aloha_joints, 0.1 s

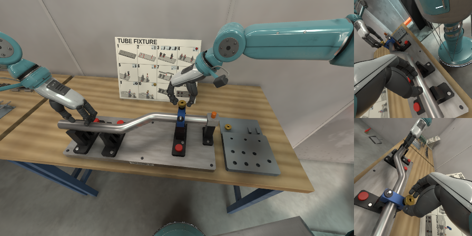R joints 117 41 -106 106 103 -46 0, 495 -89 1029, 0 -1 -100, 47 88 -1, 33, tips 15 23 124, 21 70 125, 4 71 126. L joints 103 53 -90 90 117 -81 -64, 487 250 1009, 3 17 -99, 18 97 17, 30, tips 15 -24 125, 24 -70 125, 6 -70 125. Torso joints 284. Base. Camera 154 -13 1338, 66 -11 -74, -17 -99 0
[1.797, 0.917, -1.572, 1.569, 2.046, -1.421, -1.125, 0.32, 0.015, -0.024, 0.125, 0.024, -0.070, 0.125, 0.006, -0.070, 0.125, 2.042, 0.719, -1.855, 1.848, 1.794, -0.807, -0.006, 0.34, 0.015, 0.023, 0.124, 0.021, 0.070, 0.125, 0.004, 0.071, 0.126, 0.284, 0.000, 0.000, 0.000]

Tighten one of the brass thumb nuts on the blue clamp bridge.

[1.793, 0.915, -1.577, 1.567, 2.038, -1.416, -1.126, 0.34, 0.015, -0.024, 0.125, 0.024, -0.075, 0.126, 0.007, -0.070, 0.125, 1.835, 0.674, -1.605, 1.641, 2.021, -1.063, -0.619, 0.34, 0.015, 0.023, 0.124, 0.021, 0.070, 0.125, 0.004, 0.071, 0.126, 0.284, 0.000, 0.000, 0.000]
